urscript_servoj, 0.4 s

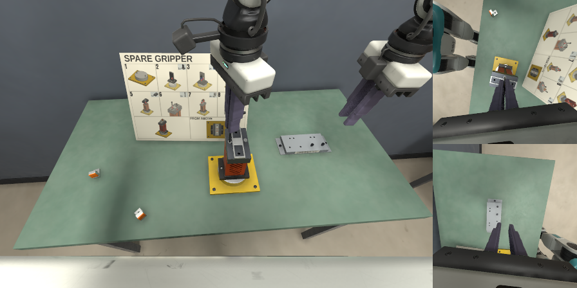R joints 100 60 -95 93 -85 93 -57, 481 -351 1011, 0 0 -100, -100 0 0, 22. L joints 116 5 -105 88 -63 80 12, 417 -36 1050, 0 0 -100, 91 42 0, 4. Torso joints 399. Base. Head 0 54. Camera 143 0 1358, 58 0 -81, 0 -100 0
servoj([1.7387, 1.0430, -1.6530, 1.6292, -1.4837, 1.6315, -0.9871]) # right
rq_move(212) # right
servoj([2.0197, 0.0862, -1.8322, 1.5272, -1.1061, 1.3945, 0.2016]) # left
rq_move(246) # left
set_torso([0.399])
set_base([0.000, 0.000, 0.0000])
set_head([0.0010, 0.9489])

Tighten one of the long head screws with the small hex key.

servoj([1.7714, 1.0400, -1.6934, 1.6271, -1.4677, 1.6189, -0.9892]) # right
servoj([1.9579, 0.1025, -1.7530, 1.5401, -1.1841, 1.4535, -0.5731]) # left
rq_move(255) # left
set_torso([0.397])
set_base([0.000, 0.000, 0.0005])
set_head([0.0021, 0.9473])
